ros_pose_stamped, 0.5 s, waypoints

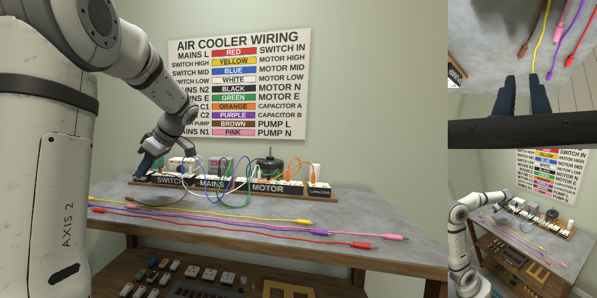R 507 166 94, 3 60 -80, -99 -6 -8, 17. Camera -55 -208 248, 97 22 -14, 22 -97 0
pose: {position: {x: 0.5069, y: 0.1658, z: 0.0937}, orientation: {x: -0.700, y: 0.641, z: 0.202, w: 0.244}}
gripper: {position: 0.0168}

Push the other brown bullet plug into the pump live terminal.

pose: {position: {x: 0.5060, y: 0.1746, z: 0.0512}, orientation: {x: -0.655, y: 0.674, z: 0.238, w: 0.245}}
